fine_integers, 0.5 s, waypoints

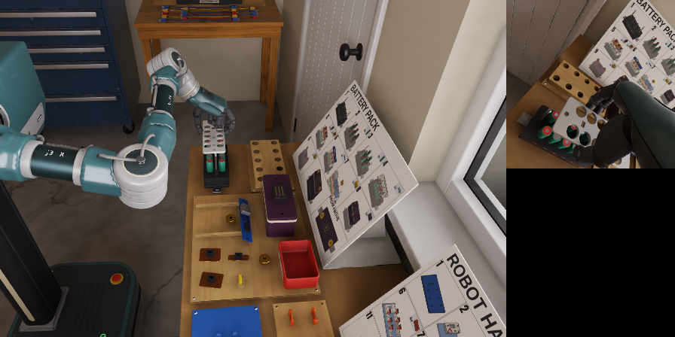R 520 135 139, -1 0 -100, 100 4 -1, 55, tips 15 11 124, 24 81 125, 6 81 125, -10 42 56, -22 42 51. Camera 563 -749 758, 6 75 -65, 100 -6 2
51965,13480,13910,-21756,-22566,55,5452,1490,1114,12442,2377,8058,12545,607,8074,12514,-1000,4229,5602,-2183,4204,5092

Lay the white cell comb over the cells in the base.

52219,15521,12775,-21839,-22473,58,3975,1514,2253,12349,2287,7440,12446,594,7510,12414,-1051,4182,5659,-2112,4121,5154
